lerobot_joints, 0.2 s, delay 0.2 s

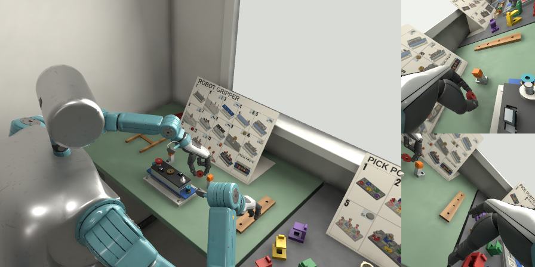R joints 36 35 -14 130 30 -104 33, 488 -255 108, 0 0 -100, 100 0 0, 96, tips 15 -12 123, 21 106 124, 4 106 125. L joints 77 28 -74 82 65 -52 18, 607 59 39, -6 -12 -99, -80 60 -3, 11, tips 15 -28 124, 15 -64 125, 6 -45 64. Torso joints 233. Base. Camera -133 -734 970, 56 60 -57, 75 -67 3
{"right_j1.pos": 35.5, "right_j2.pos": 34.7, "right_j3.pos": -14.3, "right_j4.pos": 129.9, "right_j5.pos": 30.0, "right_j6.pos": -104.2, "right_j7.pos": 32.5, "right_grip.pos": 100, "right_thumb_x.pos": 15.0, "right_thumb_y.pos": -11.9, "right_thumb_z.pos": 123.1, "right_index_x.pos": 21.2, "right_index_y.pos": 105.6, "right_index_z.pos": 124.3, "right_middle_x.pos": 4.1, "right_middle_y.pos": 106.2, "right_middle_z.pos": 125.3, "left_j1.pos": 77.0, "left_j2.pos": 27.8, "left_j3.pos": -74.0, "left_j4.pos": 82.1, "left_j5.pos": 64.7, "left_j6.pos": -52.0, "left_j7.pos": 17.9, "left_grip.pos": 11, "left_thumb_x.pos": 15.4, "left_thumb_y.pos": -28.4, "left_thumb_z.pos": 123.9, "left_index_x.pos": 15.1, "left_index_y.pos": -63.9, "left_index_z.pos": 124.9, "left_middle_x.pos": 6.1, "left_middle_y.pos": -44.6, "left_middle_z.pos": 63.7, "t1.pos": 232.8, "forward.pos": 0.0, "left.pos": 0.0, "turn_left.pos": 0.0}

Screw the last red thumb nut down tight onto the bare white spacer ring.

{"right_j1.pos": 35.5, "right_j2.pos": 34.7, "right_j3.pos": -14.3, "right_j4.pos": 129.9, "right_j5.pos": 30.0, "right_j6.pos": -104.3, "right_j7.pos": 32.5, "right_grip.pos": 100, "right_thumb_x.pos": 15.0, "right_thumb_y.pos": -11.9, "right_thumb_z.pos": 123.1, "right_index_x.pos": 21.2, "right_index_y.pos": 105.6, "right_index_z.pos": 124.3, "right_middle_x.pos": 4.0, "right_middle_y.pos": 106.1, "right_middle_z.pos": 125.3, "left_j1.pos": 72.1, "left_j2.pos": 30.3, "left_j3.pos": -68.9, "left_j4.pos": 80.2, "left_j5.pos": 68.3, "left_j6.pos": -46.7, "left_j7.pos": 25.0, "left_grip.pos": 0, "left_thumb_x.pos": 16.2, "left_thumb_y.pos": -41.2, "left_thumb_z.pos": 120.3, "left_index_x.pos": 17.4, "left_index_y.pos": -51.3, "left_index_z.pos": 120.5, "left_middle_x.pos": 6.1, "left_middle_y.pos": -45.3, "left_middle_z.pos": 62.3, "t1.pos": 232.8, "forward.pos": 0.1, "left.pos": 0.1, "turn_left.pos": 0.0}
